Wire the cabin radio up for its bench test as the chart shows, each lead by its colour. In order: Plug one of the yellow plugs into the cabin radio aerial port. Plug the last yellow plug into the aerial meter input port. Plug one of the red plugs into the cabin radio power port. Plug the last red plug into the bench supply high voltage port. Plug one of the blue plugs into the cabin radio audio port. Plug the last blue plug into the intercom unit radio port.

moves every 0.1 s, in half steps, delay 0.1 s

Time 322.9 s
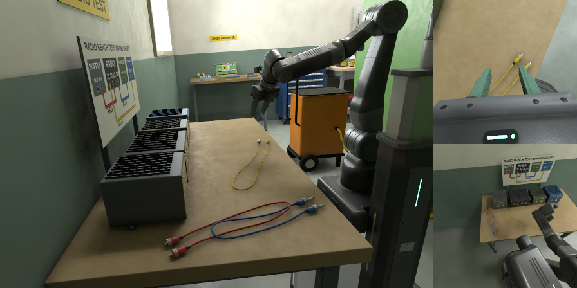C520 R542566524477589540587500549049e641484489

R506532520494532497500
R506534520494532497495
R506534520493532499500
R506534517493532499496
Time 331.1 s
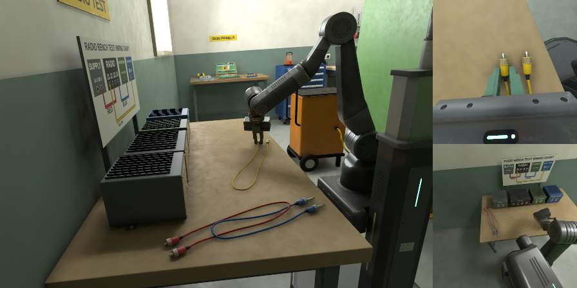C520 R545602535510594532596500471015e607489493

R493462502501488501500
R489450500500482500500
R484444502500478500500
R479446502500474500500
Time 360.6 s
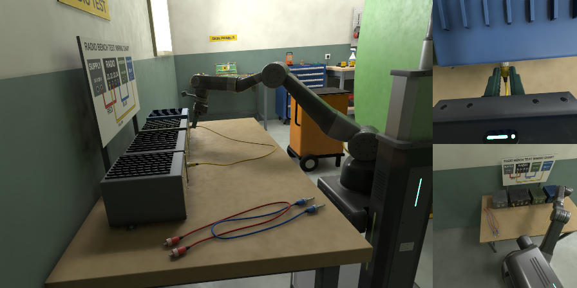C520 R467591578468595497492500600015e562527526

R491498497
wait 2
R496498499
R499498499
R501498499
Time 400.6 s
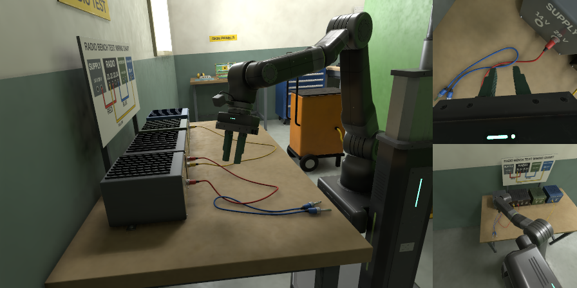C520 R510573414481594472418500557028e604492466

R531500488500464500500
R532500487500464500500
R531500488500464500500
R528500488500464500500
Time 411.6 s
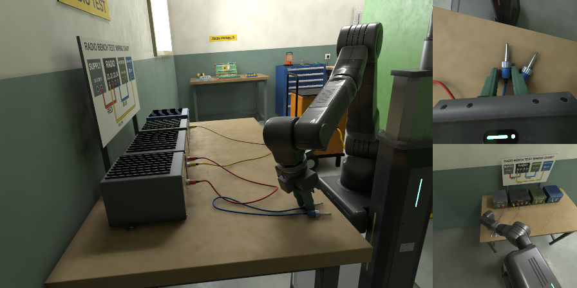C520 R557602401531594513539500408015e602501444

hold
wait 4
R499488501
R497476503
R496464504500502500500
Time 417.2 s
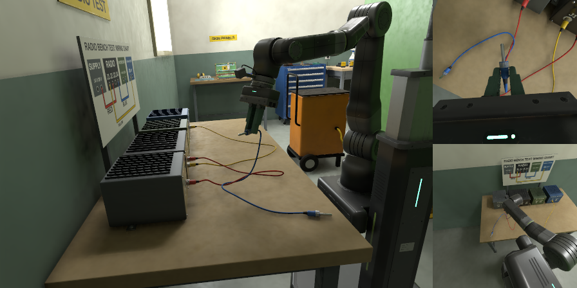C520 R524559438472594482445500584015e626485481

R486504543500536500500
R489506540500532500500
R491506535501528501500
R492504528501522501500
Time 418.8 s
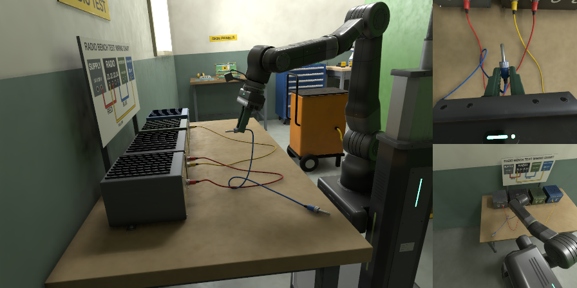C520 R518563456467594493480500598015e625485482

R482516555500506500500
R482518555500506500500
R482520553500506500500
R482520550500504500500
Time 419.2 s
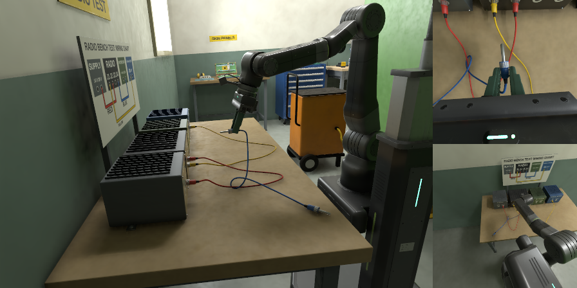C520 R513568469467594494485501599015e620486483

R482520550500504500500
R482520553500504500500
R481522551500504500500
R478522548501504501500
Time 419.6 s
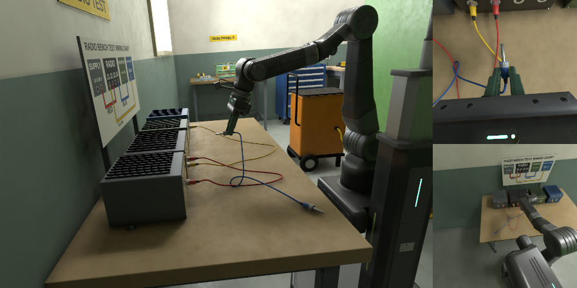C520 R508573480467594495488501599015e615487484

R475524546501504501500
R477528544
R475528543500502500500
R472530540500502500500
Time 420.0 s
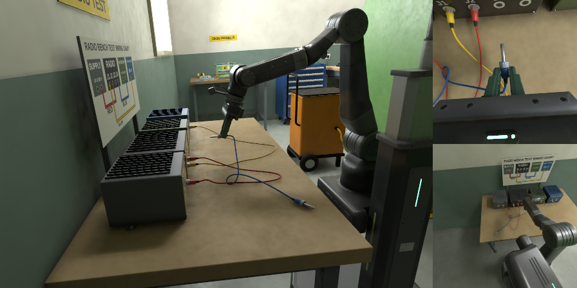C520 R503578488467594496490500599015e610488485

R469532534500502500500
R467532532500502500500
R464532526
R461530520
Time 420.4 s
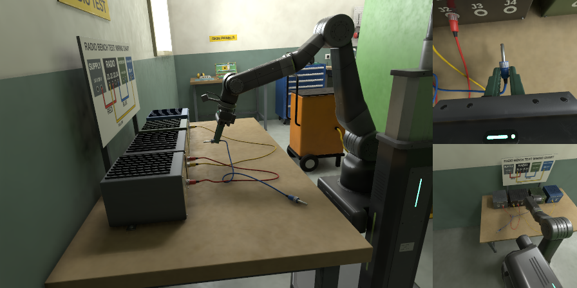C520 R496585495467594496491501600015e601491486

R462526513
R463520509
R472514506
R482510505
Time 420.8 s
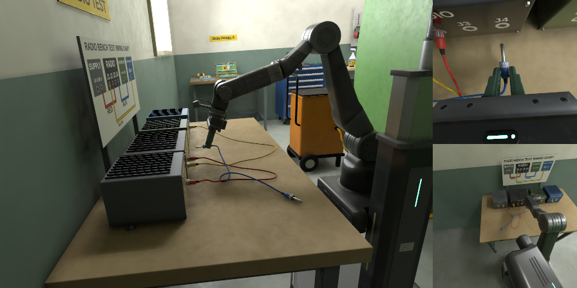C520 R487591498467594496491501600015e589496487

R492504503
hold
R501498501
hold
hold
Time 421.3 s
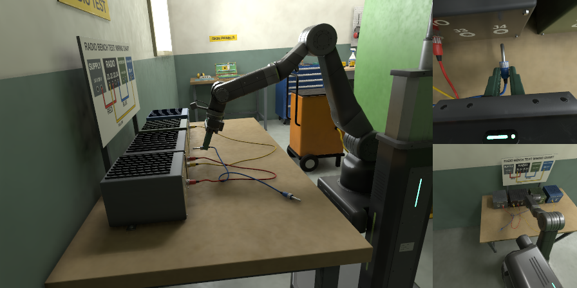C520 R486592498467594496491501600015e588497487

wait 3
R499498499
R493498499
R490498499
R490496499
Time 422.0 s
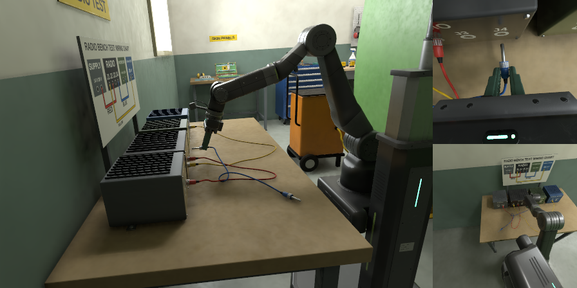C520 R484592498467594497491501600015e587498487

R492496500
R492500500
R492502500
R494500500
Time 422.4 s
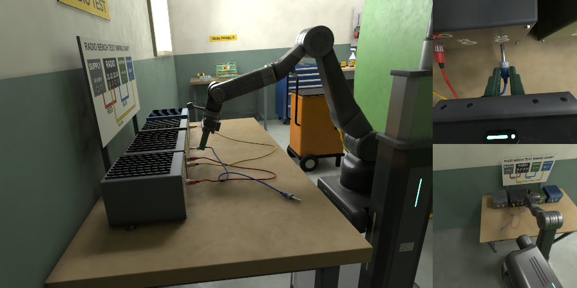C520 R482592497467594496491501600015e586498487

R497500500
R497498500
R497498500
R497498500
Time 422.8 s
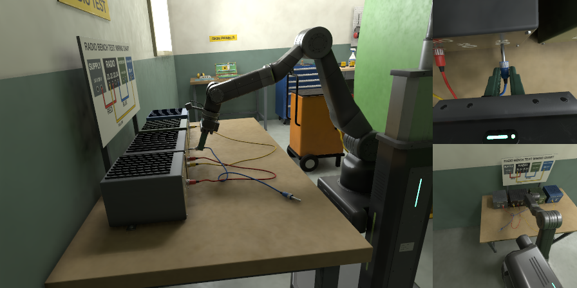C520 R481592497467594497491501600015e584499487

R494498500
hold
R501500501
hold
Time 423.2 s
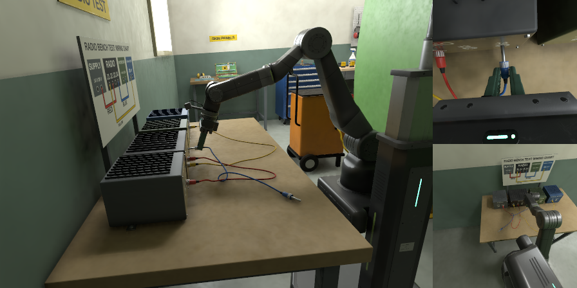C520 R480592497467594497491500600015e584499487

hold
R503500500
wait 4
R501498501
hold
R499498501
hold
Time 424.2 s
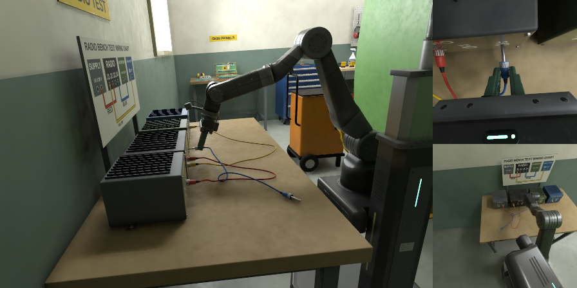C520 R481592497467594496491501600015e584499487

R499498501
R497498500
R497498500
R497498500
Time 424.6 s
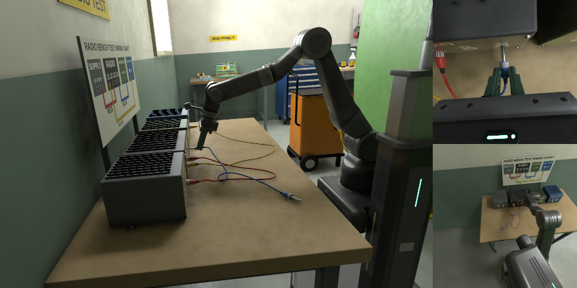C520 R480591497467594496491501600015e584499487

R497500500
R494500500
R494500500
R493500499
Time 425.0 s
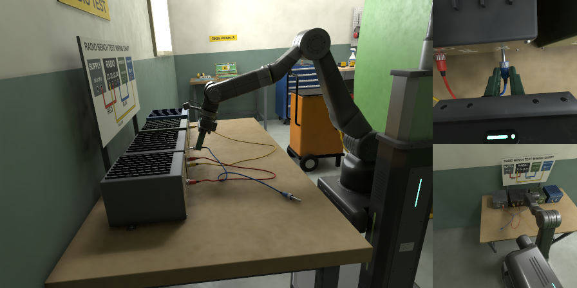C520 R479591497467594497491501600015e583500487

R492498500
R489498500
R490498502
R492498500
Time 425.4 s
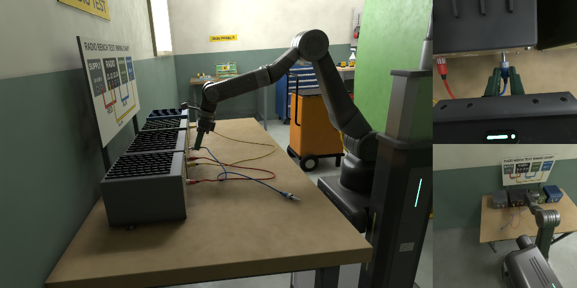C520 R477591497467594497491501600015e581501487

hold
R501498501500500500500
hold
hold
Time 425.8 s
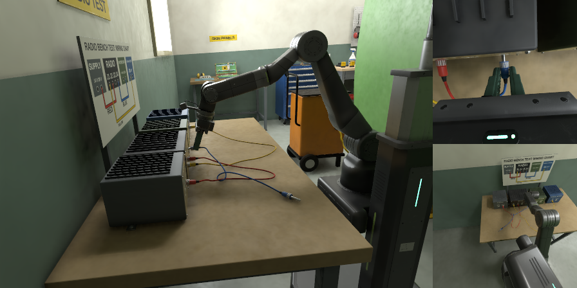C520 R476591497468595497491501600015e581501487

hold
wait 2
R501500501500500503500
R499500501
hold
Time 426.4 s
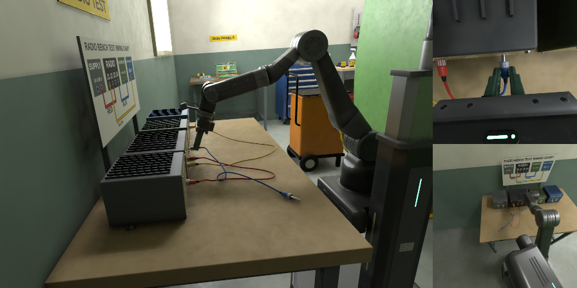C520 R476591497467594496491501600015e581501487

R496498501
R493500502
R492500500
R492500500
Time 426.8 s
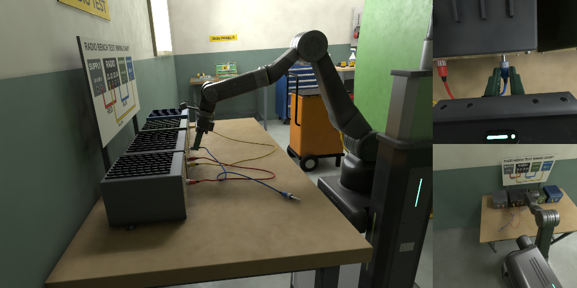C520 R476591497467594496491501600015e580502487

R490500502
R489500500
R489500500
R492500500
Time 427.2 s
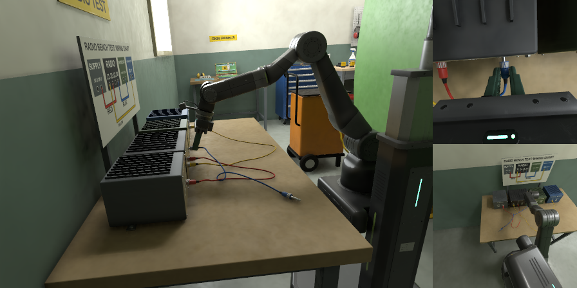C520 R475591497467594496491501600015e580502486

R492500500
hold
R492500500
hold
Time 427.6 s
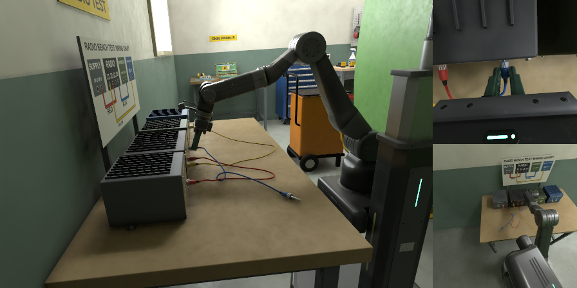C520 R474591497467594496491501600015e579502486

hold
R493500502
hold
R493500502
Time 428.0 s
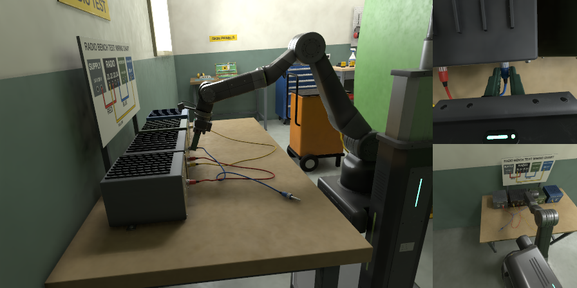C520 R474591497467594496491501600015e579503486

hold
R493500502
hold
R492500500
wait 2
R496500501
R499500501
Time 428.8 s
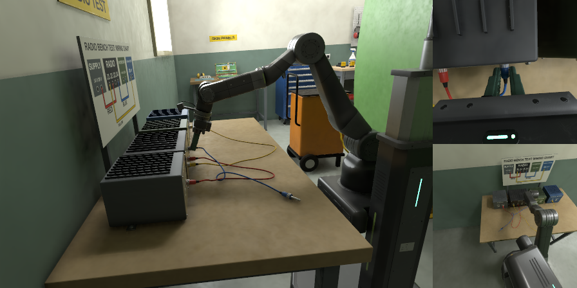C520 R474591497468595496491501600015e578503486

R501500501
R504500501
hold
R504500501
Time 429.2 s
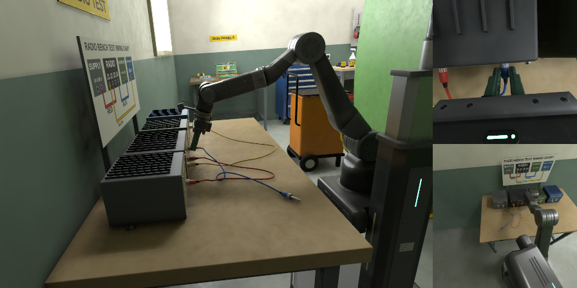C520 R474591497467594497491501600015e579502486

hold
hold
hold
R504500501500500500514
R504500501500500500513
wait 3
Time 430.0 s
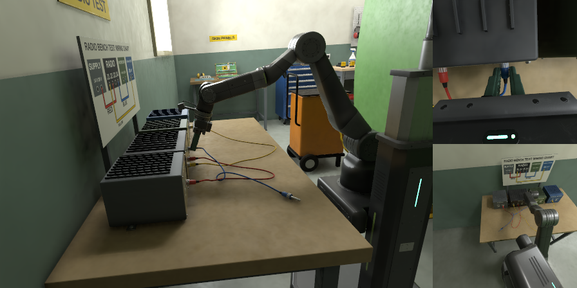C520 R474592497466594497491500600015e579502486

R501498501
hold
hold
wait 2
R504486501
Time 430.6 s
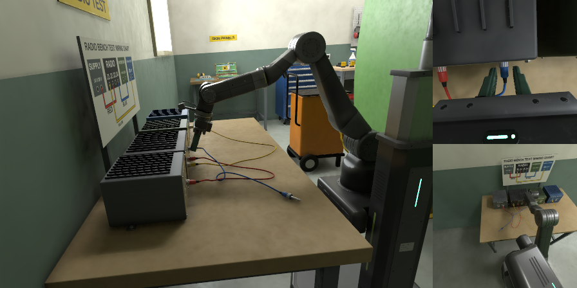C520 R474592497466594497491500600028e579502486

R508472500
R518454501500498500500
R528444500500494500500
R542442485500488500500
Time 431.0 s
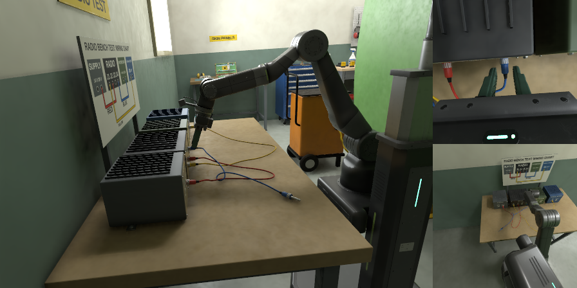C520 R476585497466594496490500599028e585499487

R555450464500484500500
R561462445500478500500
R561472437500474500500
R561484434500470500500
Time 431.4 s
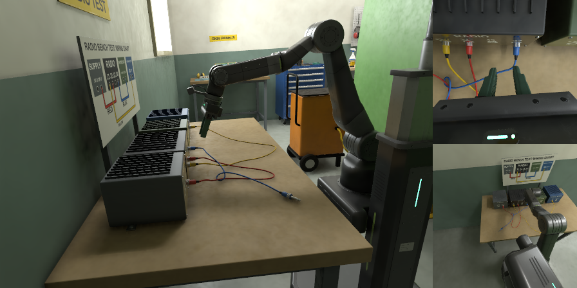C520 R486576490467594493479500598028e594494485

R561490434500468500500
R559494437500466500500
R556498443499464499500
R549500447499464499500
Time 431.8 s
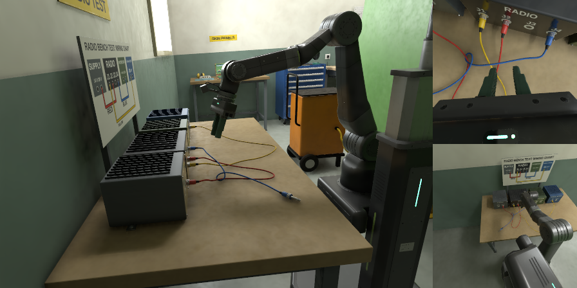C520 R499573476469594485457500590028e606489483

R545496448499464499500
R542496448500464500500
R537498450500466500500
R532500459499468499500
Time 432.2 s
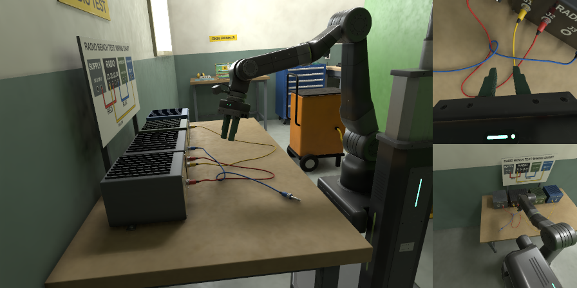C520 R509573464474594478434500575028e612488482

R526498464499472499500
R519496474500480500500
R514498483500486500500
R508498494500492500500
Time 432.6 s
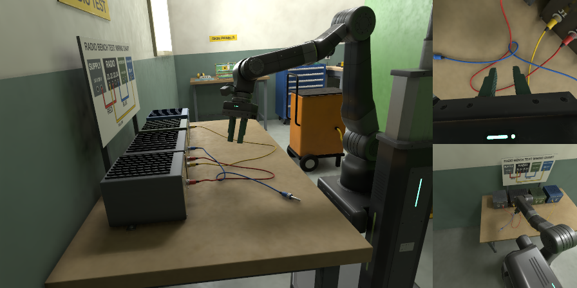C520 R514573456480594473420500560028e614487481

hold
hold
hold
R504500496500496500500
R511500489500490500500
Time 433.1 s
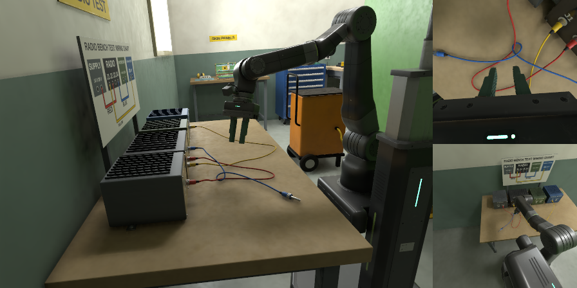C520 R515573455481594472418500557028e614487481

R520500480500482500500
R525502474499476501500
R531504468497470500500
R533506466499466499500
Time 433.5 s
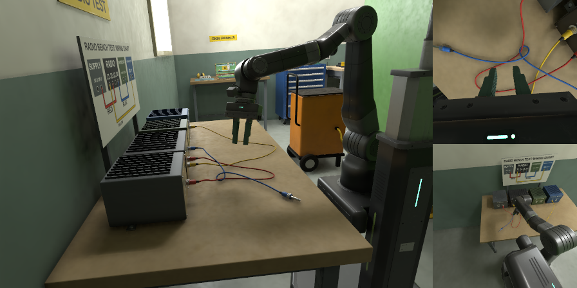C520 R519573450485594469410500544028e615487481

R533508463500466500500
R535508461500466500500
R535506464500466500500
R533508466500466500500
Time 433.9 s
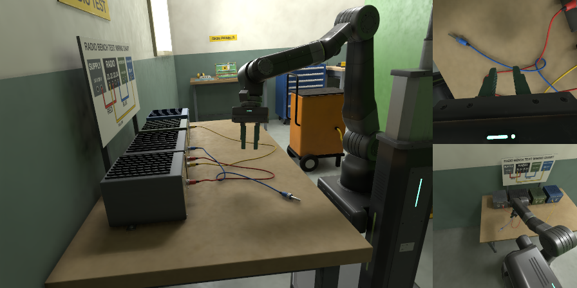C520 R525575443492594467403500523028e616487479

R532512467499464499500
R531512468499464499500
R529512470500466500500
R531512468500466500500
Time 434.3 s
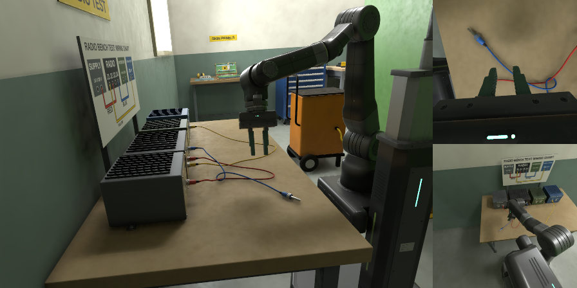C520 R532578435502594466400501497028e615487477

R529516470499466501500
R528518471497466500500
R526522473499466499500
R525526471500466500500
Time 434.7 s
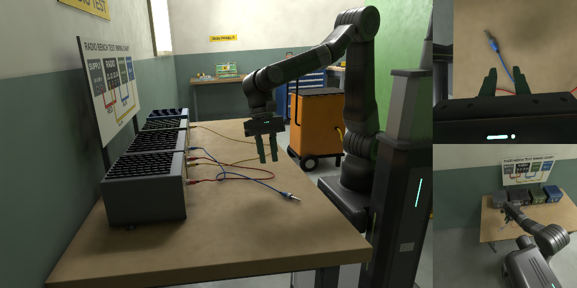C520 R538581428510594467404500471028e613488475

R526528473500466500500
R528528474500466500500
R522526477500468500500
R520524480500474500500
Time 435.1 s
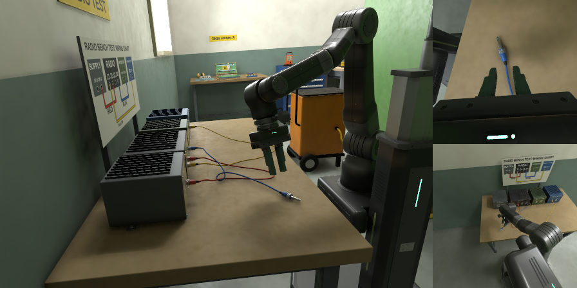C520 R544587422518594471415500448028e610490470

R515520487500480500500
R513512493500486500500
R508506497
hold
